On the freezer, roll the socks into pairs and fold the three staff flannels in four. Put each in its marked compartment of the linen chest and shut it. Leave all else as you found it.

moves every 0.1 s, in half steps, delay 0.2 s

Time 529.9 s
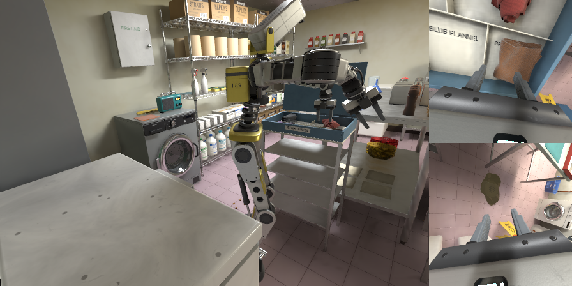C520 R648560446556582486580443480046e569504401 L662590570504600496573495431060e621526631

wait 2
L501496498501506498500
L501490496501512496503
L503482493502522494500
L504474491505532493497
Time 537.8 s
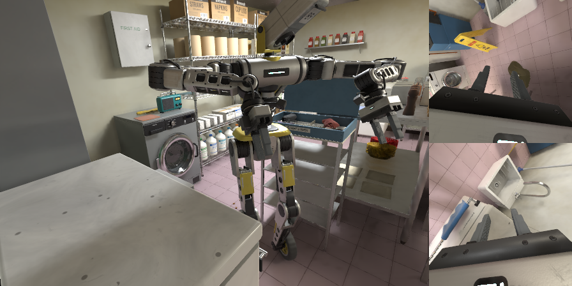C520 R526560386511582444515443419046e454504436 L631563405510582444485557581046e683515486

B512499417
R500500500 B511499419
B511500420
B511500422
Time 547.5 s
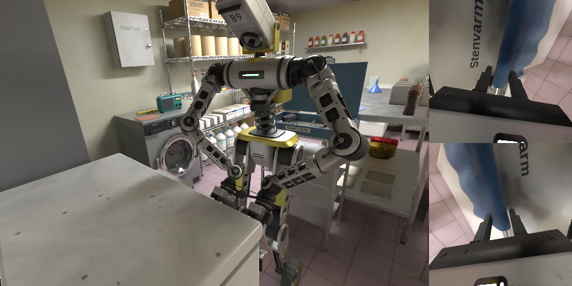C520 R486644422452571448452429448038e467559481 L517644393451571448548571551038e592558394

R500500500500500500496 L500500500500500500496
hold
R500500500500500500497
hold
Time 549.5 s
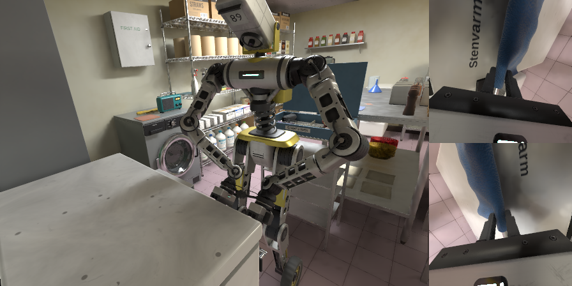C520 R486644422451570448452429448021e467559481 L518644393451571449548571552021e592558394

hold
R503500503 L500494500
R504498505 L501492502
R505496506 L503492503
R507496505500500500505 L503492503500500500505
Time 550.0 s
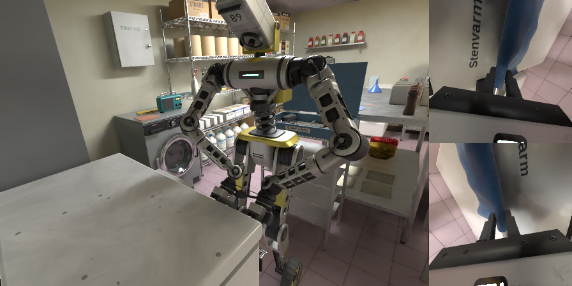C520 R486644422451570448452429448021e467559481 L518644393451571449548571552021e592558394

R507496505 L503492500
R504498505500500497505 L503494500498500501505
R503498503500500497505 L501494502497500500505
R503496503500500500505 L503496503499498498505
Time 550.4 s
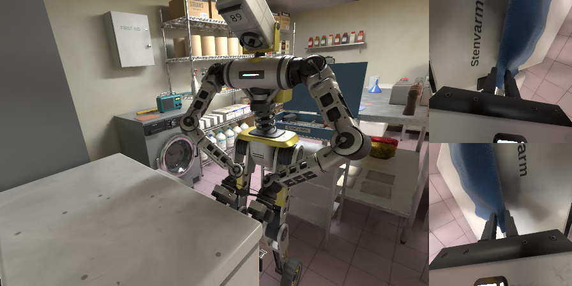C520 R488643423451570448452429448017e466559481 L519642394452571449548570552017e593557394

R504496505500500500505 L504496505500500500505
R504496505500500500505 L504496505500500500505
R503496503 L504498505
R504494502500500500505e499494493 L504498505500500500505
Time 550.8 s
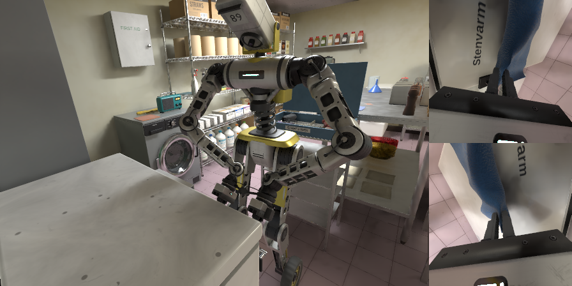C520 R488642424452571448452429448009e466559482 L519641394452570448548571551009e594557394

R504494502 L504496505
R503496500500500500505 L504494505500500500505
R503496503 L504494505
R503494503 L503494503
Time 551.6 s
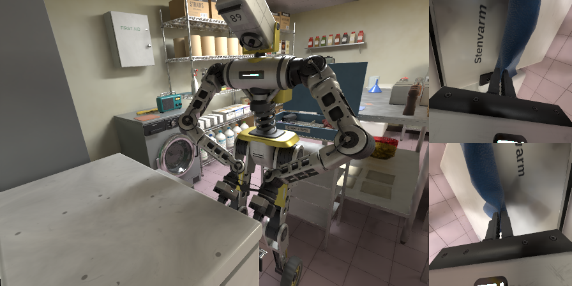C520 R490640425452571448451429448006e465558481 L521639396452570448548571551006e595557393

hold
hold
hold
hold
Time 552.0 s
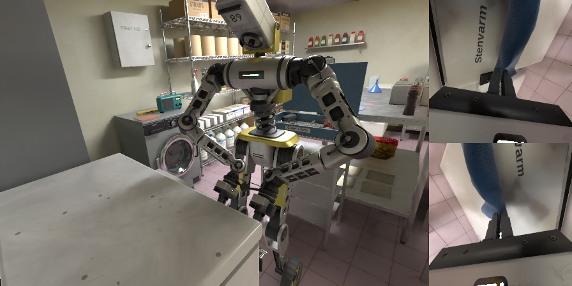C520 R490639426452571448452429448006e465558481 L521639397452570448548571551006e596557393

hold
hold
hold
hold
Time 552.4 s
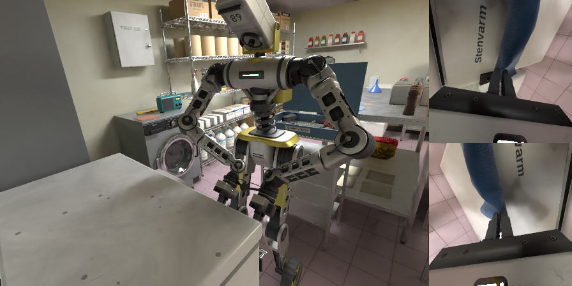C520 R490639426452571448452429448006e465558481 L521639397452570448548571551006e596557393

hold
hold
hold
hold
hold
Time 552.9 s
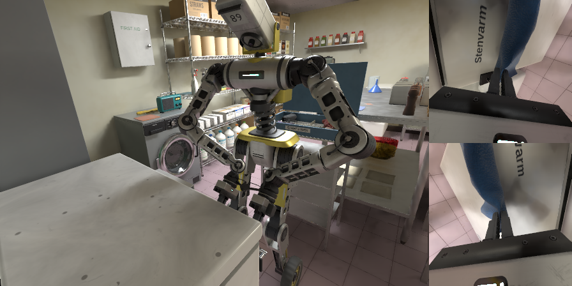C520 R490639426452571448452429448006e465558481 L521639397452570448548571551006e596557393

hold
R501496502 L501496502
R501492502 L501490502
R501482502 L503482503
R503474503 L504472502e507484489
R504464505 L507462502e510478487
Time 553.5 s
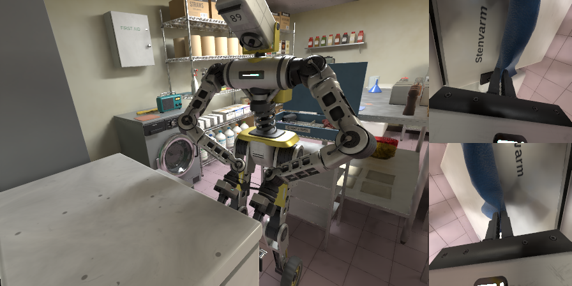C520 R490638426452571448452429448006e464558481 L521638397452570448548571551006e596556393

R504456505 L507456505
R504448505 L506452508
R504444505 L505446506
R500440503501500502500e481472490 L504446502502500499500
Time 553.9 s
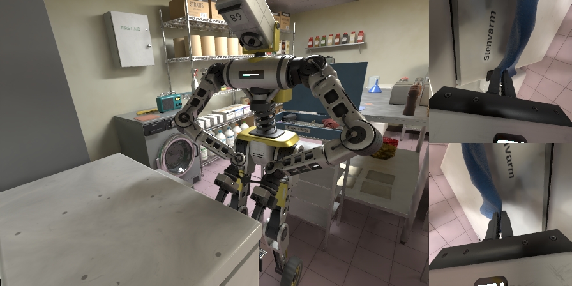C520 R491631427452571448451429448006e461554481 L523630398452571448548571551006e598552391

R500440503e481470490 L501446502
R498442504502500499500e479470494 L496444501502500499500
R497444505 L495442504503500497500
R491444505503500497500 L491442505
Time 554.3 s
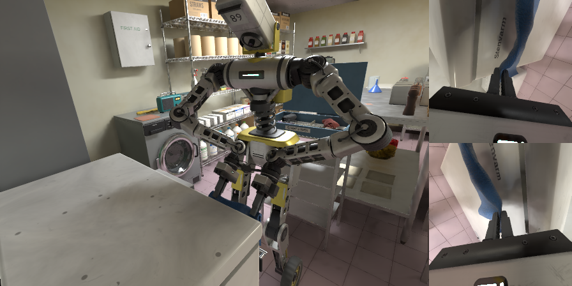C520 R491618428452571448452430448006e457549479 L523618399452571449549570552006e602547388

R490442503 L491440505503500497500e493474485
R487444506503502497500 L487440506
R487444509 L485444507503500497500
R485444510503500497500 L484446509503500497500
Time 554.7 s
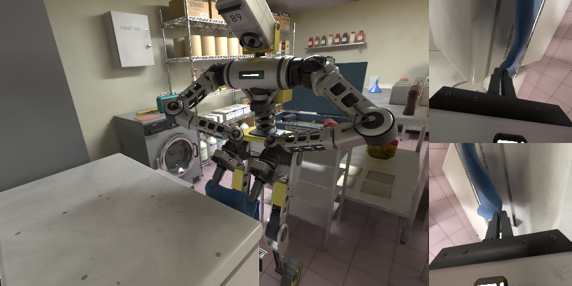C520 R490606429454573450450431447006e451542480 L522605399453573450550568553006e602542385

R482446510 L484448509503500497500
R481452508504500499500e477464510 L482452510
R480454507e478466511 L481454508502500499500
R475454505502500499500e475462516 L475452505
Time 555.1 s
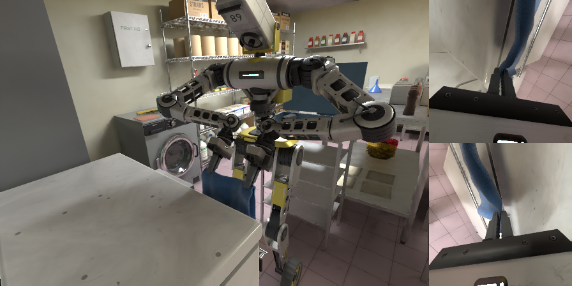C520 R487593431455575451449433446006e446536482 L519593401455575452551566555006e599539383

R469452503 L467450502
R463452500 L460450503502498499500
R458452497 L457454500
R452454496 L452454496
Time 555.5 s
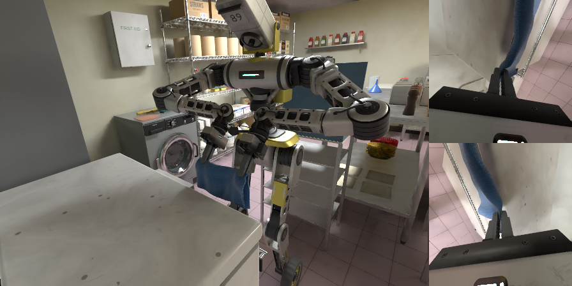C520 R481583432455576452449435444006e441527486 L513583403455576453552565555006e592536381

R449456499502500499500 L449456493
R446462496 L447462493e449476496
R445468491 L447468493
R447476490 L448478492502500499500
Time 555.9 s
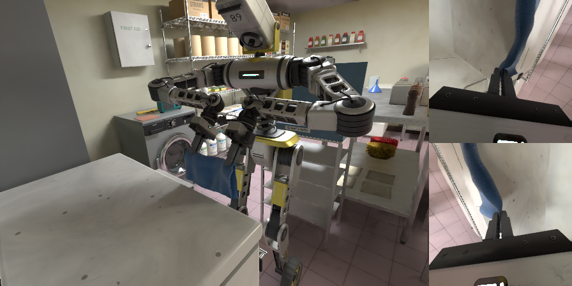C520 R471573432456576453448435444006e435519494 L503573402456576453552565556006e581533380

R451484489 L450486490
R453492488 L450492488498502501500
R450498488498500501500 L451498486497502503500
R449500486497500503500 L453500485497500503500
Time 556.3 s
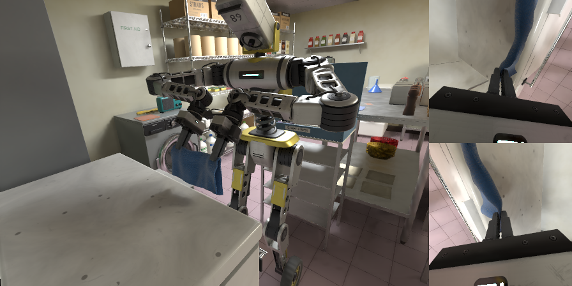C520 R460568430456576453448435444006e431514503 L492568400457577453552564557006e571529380

R447500485495500504500 L450500485497500505500
R448498482495500504500 L450500482
R449498480497500503500e498490513 L449500480497500503500
R449498480497500503500 L449498480495500504500
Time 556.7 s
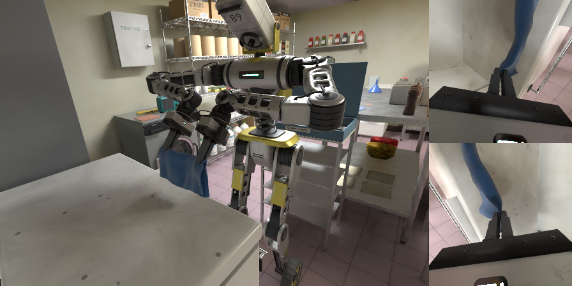C520 R449567427455575451449434445006e430514509 L481567397455575452551566555006e565529382

R448500479495500504500 L448498479495500504500
R446500477 L448498476497500503500
R446498477497500503500 L447496475497500503500
R448498476495500504500 L447498475497500505500
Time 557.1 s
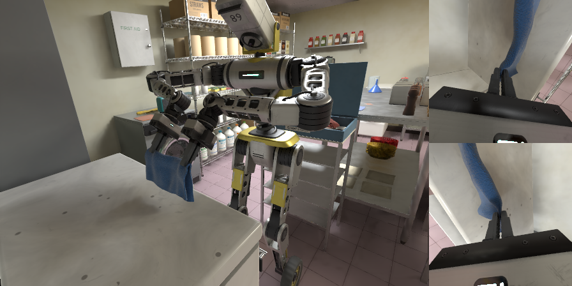C520 R436567422453572449451431447006e429513512 L468567392453573450550569553006e556529385

R447502475 L445500473497500505500
R446502470497500503500 L444500471495500504500
R444502469495500504500 L444500472
R447502469 L448500470497500503500
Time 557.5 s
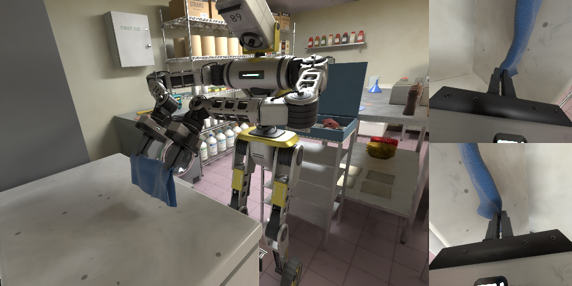C520 R426567417452570448452429449006e429513512 L458567387452571448548571552006e551529388

R453500472498500504500e503496482 L453498469497500505500e470490518
R464498476498500504500 L461498476
R470498481497500503500 L469500482
R480498486 L480500488498502501500
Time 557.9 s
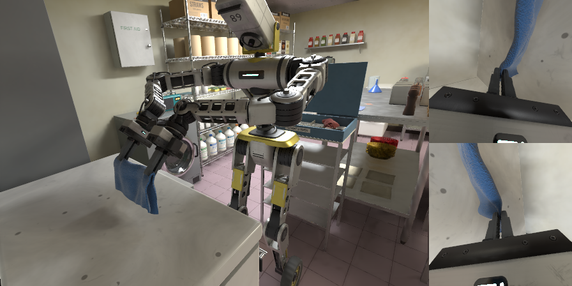C520 R414568411450568447454427450006e430514509 L446567381450568446546573550006e544528392

R488498492 L488500492
hold
R499500498
hold
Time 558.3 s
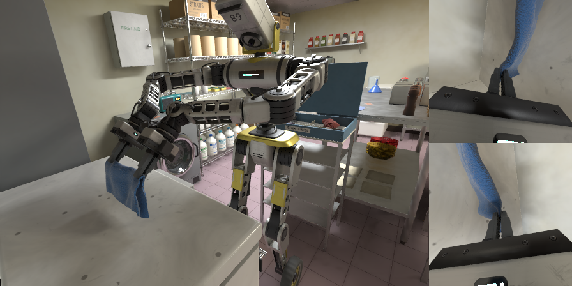C520 R409567407449567446454426451006e430514507 L441567378449567446546574549006e540527395

hold
hold
hold
hold
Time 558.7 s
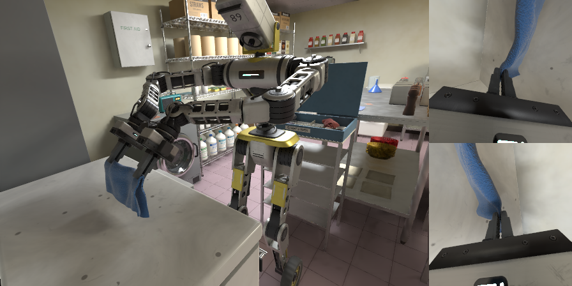C520 R409567407449567446454426451006e430514507 L441567378449567446546574549006e540527395

hold
hold
hold
hold
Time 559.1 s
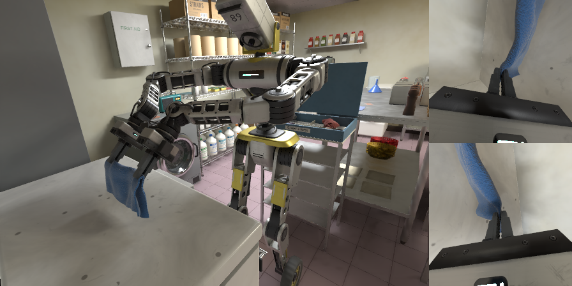C520 R409567407449567446454426451006e430514507 L441567378449567446546574549006e540527395

hold
hold
hold
hold
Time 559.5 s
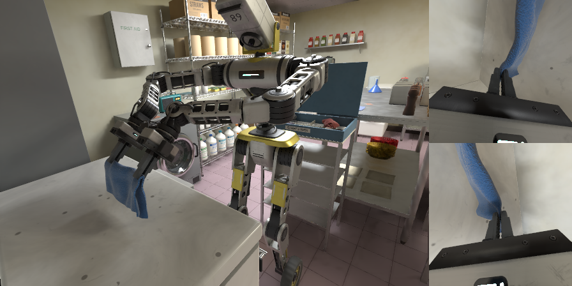C520 R409567407449567446454426451006e430514507 L441567378449567446546574549006e540527395

hold
hold
hold
hold
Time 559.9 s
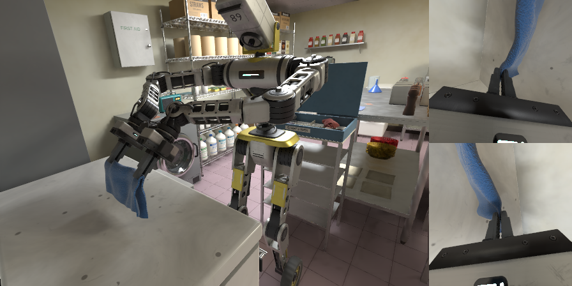C520 R409567407449567446454426451006e430514507 L441567378449567446546574549006e540527395

hold
hold
hold
hold
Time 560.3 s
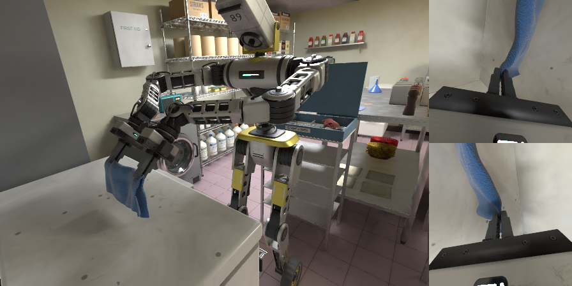C520 R409567407449567446454426451006e430514507 L441567378449567446546574549006e540527395

hold
hold
hold
hold
hold
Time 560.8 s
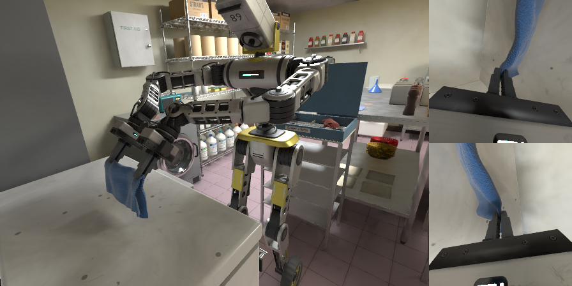C520 R409567407449567446454426451006e430514507 L441567378449567446546574549006e540527395

R500502503503500497500 L500502500503500497500
R501506504509500492500 L503506503508500494500
R504508507512500487500 L507510505512498487500
R509512511515500484500 L511512509517498483500
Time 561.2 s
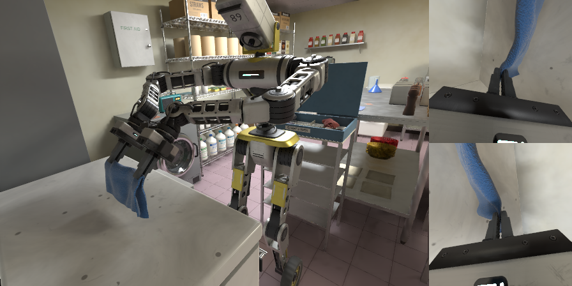C520 R409568407450568446454427450006e430514507 L441567378450568447547573550006e540527395

R513514515517500483500 L513514512517500483500
R514516517517500486500 L516516515514500485500
R520518520514500488500 L520518520512500490500
R524520525511500491500 L521518524511500491500
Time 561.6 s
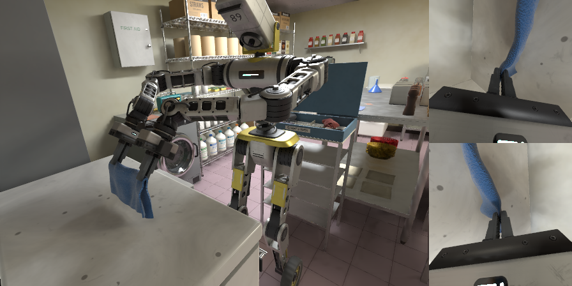C520 R411570410458578454446438443006e430512505 L443570380458579454554562558006e538526397

R525518526508500494500 L524518525508500494500
R522518526505500496500 L524518525505500496500
R521518522e498502513 L522520523
R520518520498500501500e496500514 L520520520498500501500
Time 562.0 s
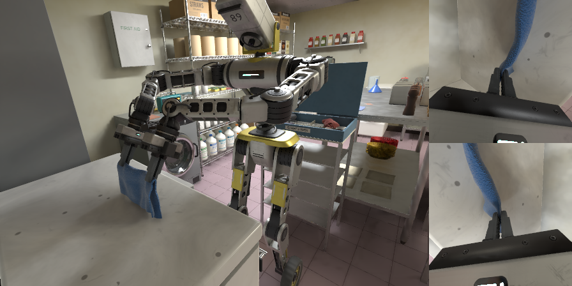C520 R416574414463584461442446438006e430512506 L448574384464584461557554562006e539527396

R518518521495500504500 L517520520497500503500e513512491
R518520521495500504500 L517522520497500503500
R518518518495500504500 L516516518494500505500
R518524518494500505500 L517524520492500506500
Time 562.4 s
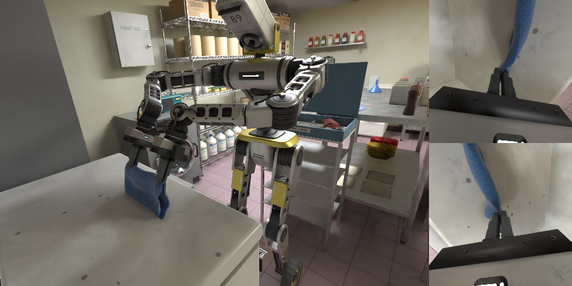C520 R420578419463584460443445439006e429513510 L452579389463584460557554562006e543531394

R516520515491500508500 L517522517491500508500
R514520517489500509500 L517520517489500509500
R514520517488500510500 L517520517489500509500
R514522517488500510500 L516520515489500509500
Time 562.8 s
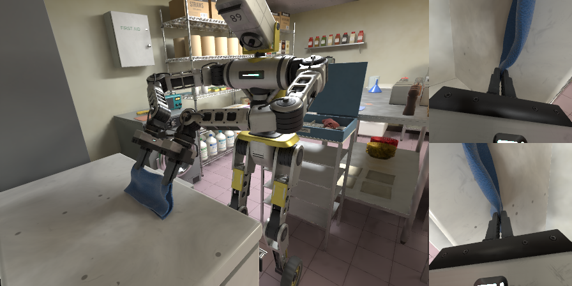C520 R424582423459580456445440441006e429516513 L456583393459580456555560558006e546534393

R514522517489500509500 L514520517491500511500
R514522517489500509500 L516522518489500512500
R514522517489500512500 L516524518488500510500
R513522515489500512500 L514524517489500509500
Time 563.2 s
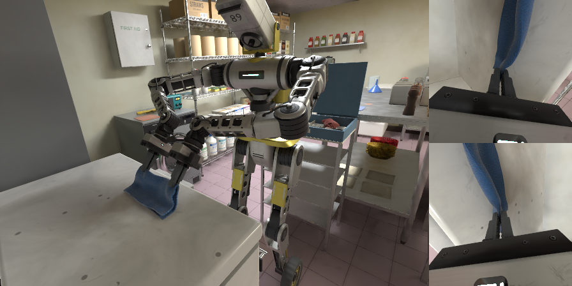C520 R427587427454573450450432447006e429520517 L459587397454573450550568553006e549538393

R513524515488500510500 L513522515489500509500
R516524515489500509500 L515522514488500510500
R517522517489500509500 L516520515488500510500
R517518517489500509500 L517518517491500511500
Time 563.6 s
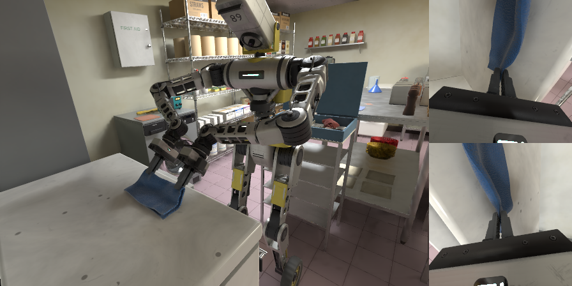C520 R430592430448564444456424453006e430526520 L463592400448565444544576548006e551543394

R518516521492500509500 L518516521494500508500
R518514521495500507500 L518514521494500505500
R516510518495500504500 L516510518
R512506514 L512506514497500503500
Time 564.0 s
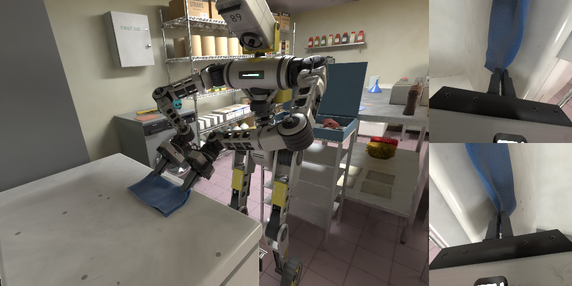C520 R434596434444557440461418459006e432532522 L466596404444557440538582542006e553547396

R508504509 L506504508
L503502503
R500500500
hold
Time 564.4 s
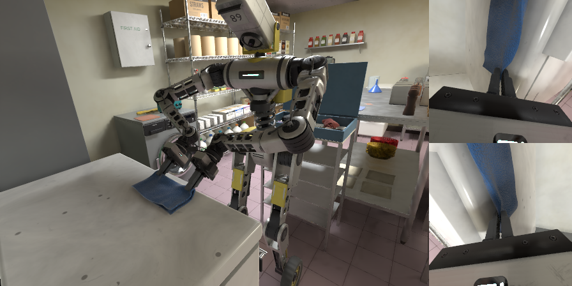C520 R437598437443554438463416460006e432534524 L469598407443554439537584540006e554550397

R499500498500500500509 L500500500500500500508
R499498498 L499498498
R497498497500500500514 L497498497500500500514
R497496497500500500508 L496496495500500500509
R496496495 L496494495500500500516
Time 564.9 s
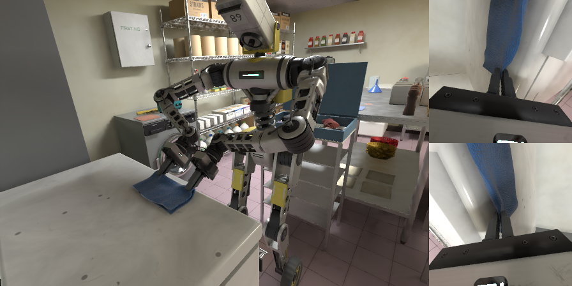C520 R437597437443555439463416460019e432534524 L469597407443554439537584540006e554550397

R496494495500500500505 L497492497e495490497
R499492498 L500490500
R504488505 L504488505
R508488509 L509488508
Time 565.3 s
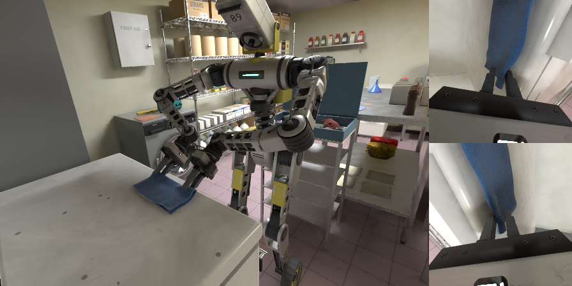C520 R436596436443555439463416460022e432533524 L468596406443555439537584540022e554548396

R513484512 L513486515
R516482518 L516484518
R516484518 L514484517
R512490514 L512488514
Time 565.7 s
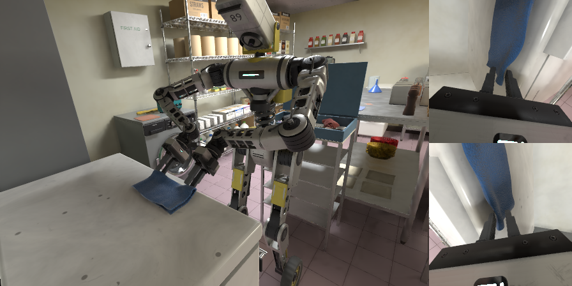C520 R438593438443555439463416460022e432532525 L470593409443555439537584540022e554548395

hold
R501498502
hold
hold
